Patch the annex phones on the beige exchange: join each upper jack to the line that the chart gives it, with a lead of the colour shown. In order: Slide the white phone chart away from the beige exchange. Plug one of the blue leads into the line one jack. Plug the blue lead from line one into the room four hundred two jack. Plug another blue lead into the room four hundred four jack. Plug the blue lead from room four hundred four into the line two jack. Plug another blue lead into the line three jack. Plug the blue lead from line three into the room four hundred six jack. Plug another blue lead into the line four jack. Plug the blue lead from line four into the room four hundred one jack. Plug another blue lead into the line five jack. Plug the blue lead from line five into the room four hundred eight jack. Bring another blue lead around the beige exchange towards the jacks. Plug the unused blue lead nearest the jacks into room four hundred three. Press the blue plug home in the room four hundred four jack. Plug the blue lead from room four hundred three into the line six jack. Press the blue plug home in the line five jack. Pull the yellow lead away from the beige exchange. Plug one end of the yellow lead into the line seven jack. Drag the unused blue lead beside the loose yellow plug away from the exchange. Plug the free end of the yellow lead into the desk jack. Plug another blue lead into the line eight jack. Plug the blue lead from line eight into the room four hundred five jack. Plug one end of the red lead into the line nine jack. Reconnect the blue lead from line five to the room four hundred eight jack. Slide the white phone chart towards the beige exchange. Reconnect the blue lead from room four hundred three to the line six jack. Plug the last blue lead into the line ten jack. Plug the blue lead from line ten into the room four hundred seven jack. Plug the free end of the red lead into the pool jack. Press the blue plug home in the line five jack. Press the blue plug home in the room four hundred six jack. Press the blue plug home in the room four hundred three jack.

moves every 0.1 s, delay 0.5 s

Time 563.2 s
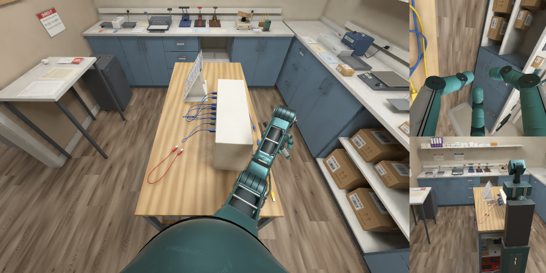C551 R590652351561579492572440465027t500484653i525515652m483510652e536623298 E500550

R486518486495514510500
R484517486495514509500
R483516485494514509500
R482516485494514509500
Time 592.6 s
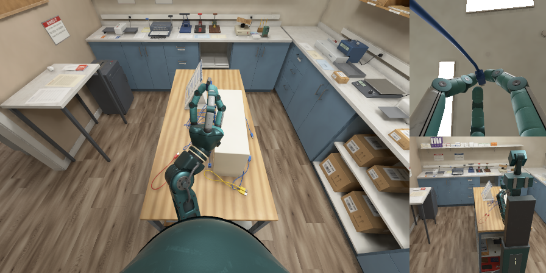C551 R505563337510419558418461459015t500492652i517510655m483510652e498652254 E500550

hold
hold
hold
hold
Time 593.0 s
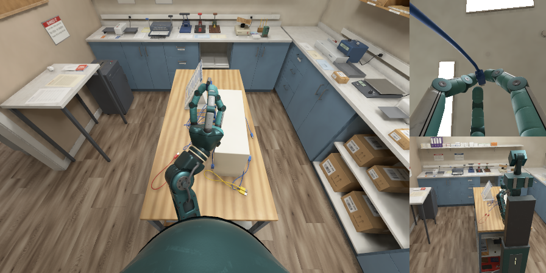C551 R505563337510419558418461459015t500492652i517510655m483510652e498652254 E500550

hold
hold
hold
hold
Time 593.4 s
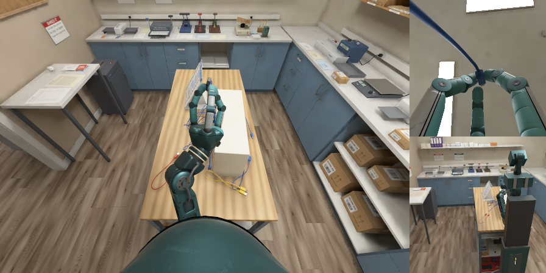C551 R505563337510419558418461459015t500492652i517510655m483510652e498652254 E500550

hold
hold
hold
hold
